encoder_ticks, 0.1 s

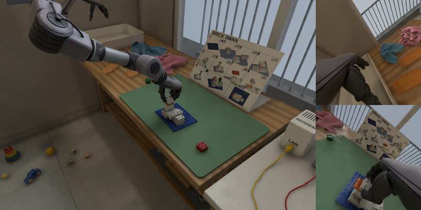R joints -31 61 94 50 -23 13, 360 -577 100, 2 1 -100, 100 -4 2, 26, tips 16 26 124, 22 67 125, 5 66 125, -12 43 55, -28 40 51. L joints -1 3 135 3 -97 3, 414 279 262, 0 0 -100, -100 0 0, 96, tips 15 12 123, 26 -105 124, 5 -106 125, -16 -106 122, -40 -102 103. Torso joints 545. Base. Camera -115 -1176 631, 46 66 -60, 82 -57 -1
1692,2742,3122,2621,1782,2198,26,16,26,124,22,67,125,5,66,125,-12,43,55,-28,40,51,2037,2086,3583,2078,946,2077,96,15,12,123,26,-105,124,5,-106,125,-16,-106,122,-40,-102,103,545,0,0,2048

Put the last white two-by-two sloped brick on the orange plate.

1693,2736,3119,2621,1782,2194,10,21,69,104,20,46,117,5,46,116,-12,42,56,-27,39,52,2037,2087,3584,2078,945,2078,96,15,12,123,26,-105,124,5,-106,125,-16,-106,122,-40,-102,103,545,0,0,2048
